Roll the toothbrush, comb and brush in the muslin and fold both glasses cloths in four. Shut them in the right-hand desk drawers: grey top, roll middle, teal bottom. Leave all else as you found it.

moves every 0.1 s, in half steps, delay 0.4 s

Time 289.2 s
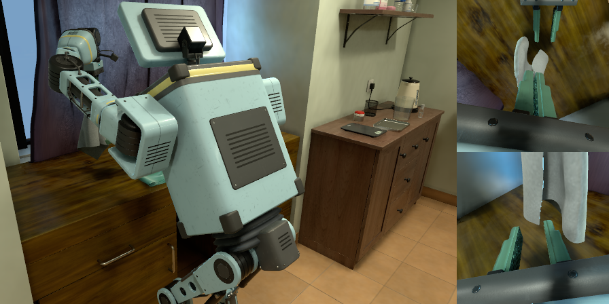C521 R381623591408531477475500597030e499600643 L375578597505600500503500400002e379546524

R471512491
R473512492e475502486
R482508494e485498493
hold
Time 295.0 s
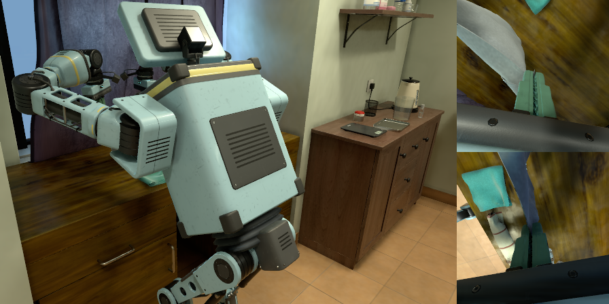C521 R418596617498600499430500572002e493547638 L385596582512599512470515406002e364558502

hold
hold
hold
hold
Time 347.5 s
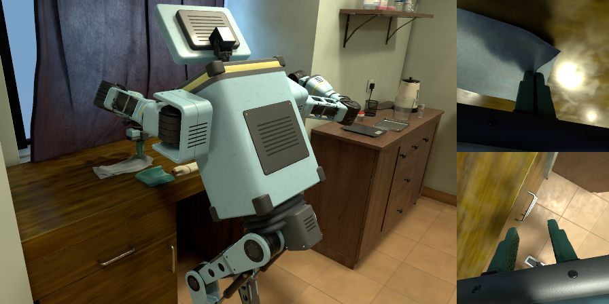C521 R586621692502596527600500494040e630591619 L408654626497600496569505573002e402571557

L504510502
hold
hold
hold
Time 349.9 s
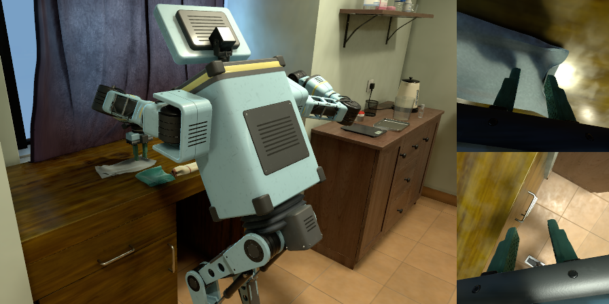C521 R586621692502596527600500494040e630591619 L407656626500600500568500573034e400573555

L502508498
L502508500
L500508500
hold
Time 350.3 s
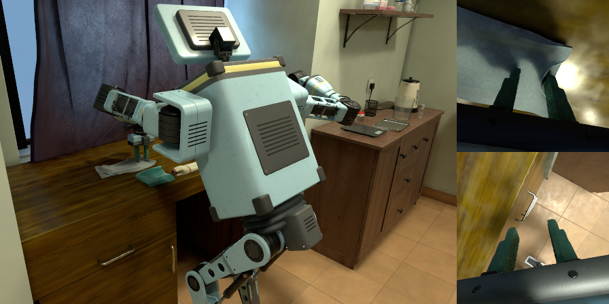C521 R586621692502596527600500494040e630591619 L409659625498600497569504573034e401573556

hold
hold
L500506500500500500496
hold
L500506498500500500496
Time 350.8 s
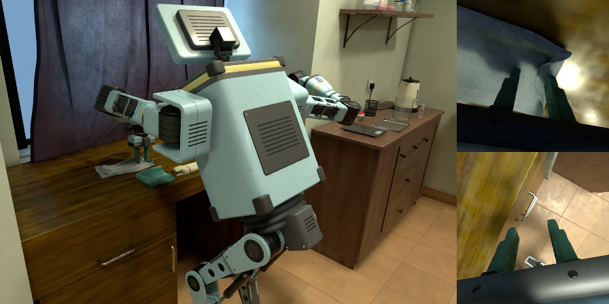C521 R586621692502596527600500494040e630591619 L409660625498600497569504573034e401574556

hold
L498506498498500500496
hold
L498506498500500502496
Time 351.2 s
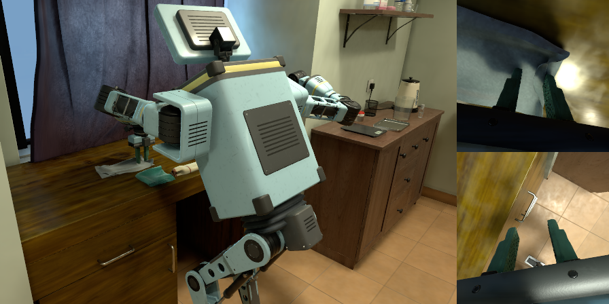C521 R586621692502596527600500494040e630591619 L409660625498600498569503573026e401574556

hold
hold
L498506498498500500500
hold
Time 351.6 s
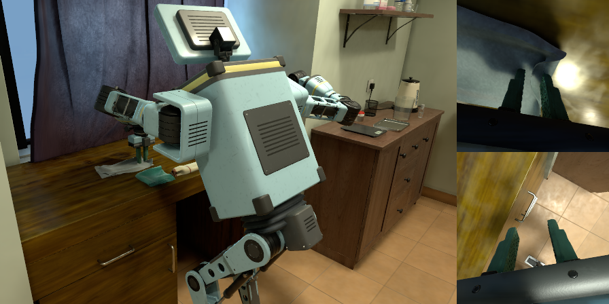C521 R586621692502596527600500494040e630591619 L409660625498600498569503573018e401574556

hold
L498506498500500500518
hold
hold
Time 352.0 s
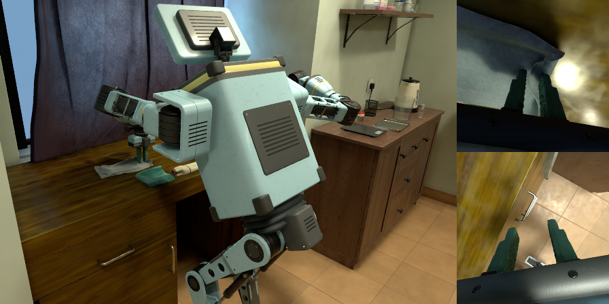C521 R586621692502596527600500494040e630591619 L409660625498600498569503573018e401574556

L502506500
hold
hold
L502506500502500496500
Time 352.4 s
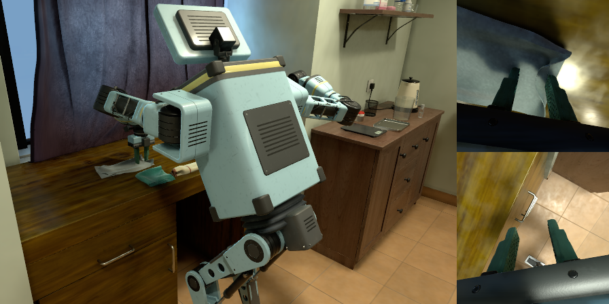C521 R586621692502596527600500494040e630591619 L409660625498600498569503573036e401574556

L502506500505500494500
L500506500504500496500
L500506500502500498500
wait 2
L500504500500500500496
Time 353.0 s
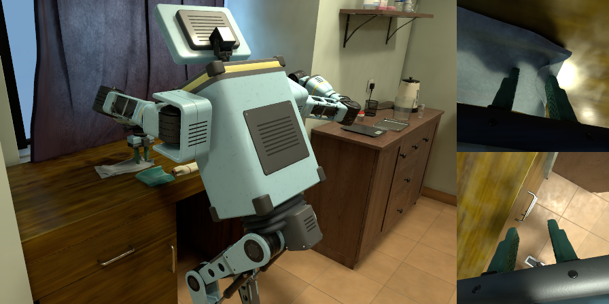C521 R586621692502596527600500494040e630591619 L409660625500600501569499573036e400574554

hold
L500506500500500500496
hold
L500504500500500500496
hold
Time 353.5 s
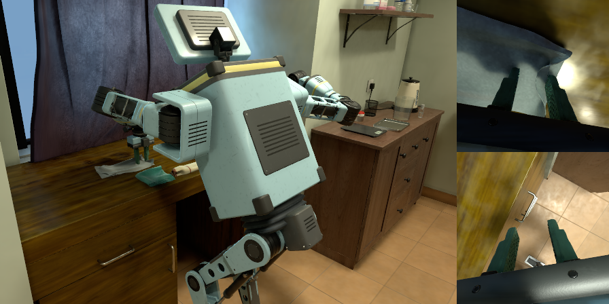C521 R586621692502596527600500494040e630591619 L409660625501600501569499573032e400574554

L500506500500500500496
hold
L500504498500500500496
hold
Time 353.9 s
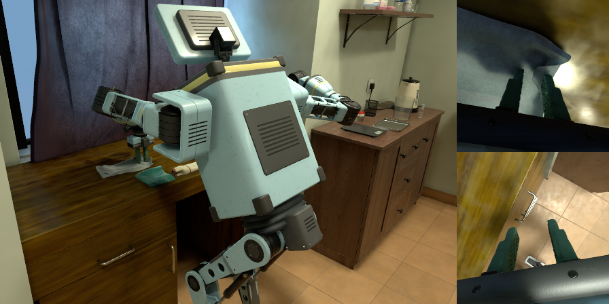C521 R586621692502596527600500494040e630591619 L409660625501600501569499573025e400574554

hold
hold
hold
hold
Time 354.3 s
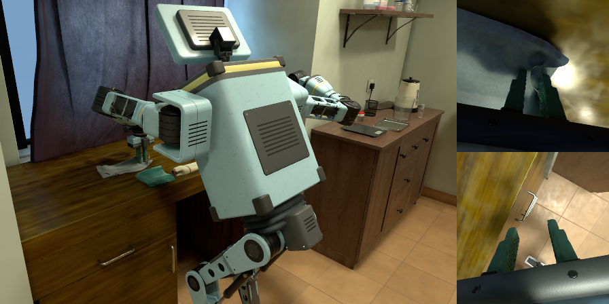C521 R586621692502596527600500494040e630591619 L409660625501600501569499573018e400574554

L498506498498500500496
hold
L500504500500500500496
L500504500500500500500
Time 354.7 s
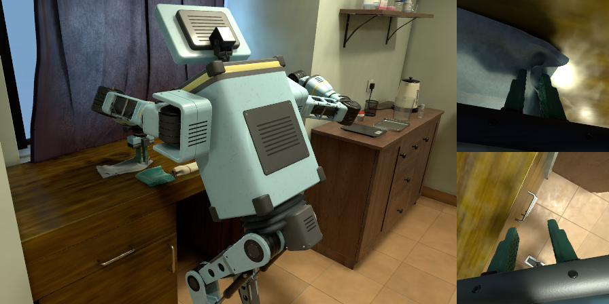C521 R586621692502596527600500494040e630591619 L409660625501600501569499573018e400574554

L500506498500500500497
hold
L500506498498500500497
hold
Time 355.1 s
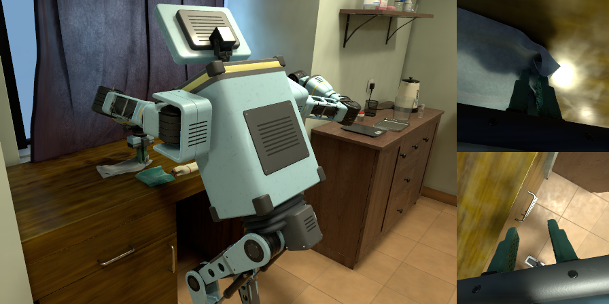C521 R586621692502596527600500494040e630591619 L409660625501600501569499573009e400574554

hold
L502508498
L502508498500500500497
hold
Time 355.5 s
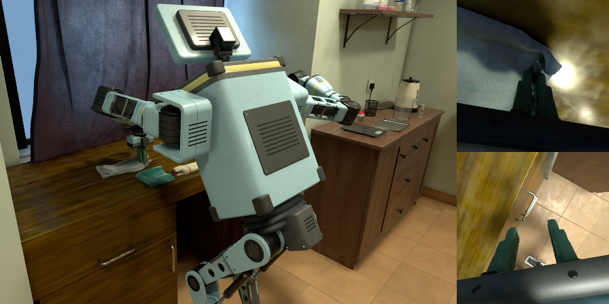C521 R586621692502596527600500494040e630591619 L409659625501600501569499573005e400574554

hold
hold
hold
L498490496494500503505
L495474493489500509500
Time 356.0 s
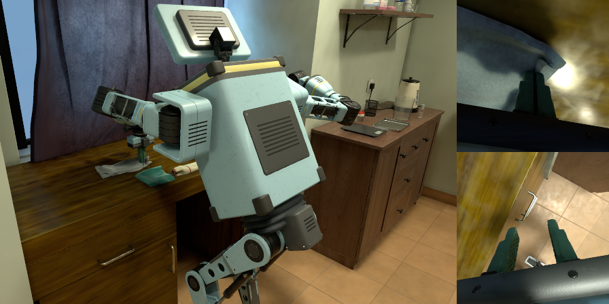C521 R586621692502596527600500494040e630591619 L409660625500600501569499573002e400574554

L491466493491500507500e508468505
L491466491
L489468489
L489472487
L493484491
